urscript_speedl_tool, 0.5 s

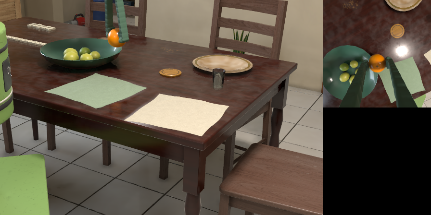R -167 510 1957, 7 100 5, 61 0 -79, 72. Camera 655, 1 38 92, 100 -2 0

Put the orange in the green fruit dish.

speedl(in_tool([-0.075, -0.217, -0.007, -0.01, -0.11, 0.03]), a=5)
rq_move(127)
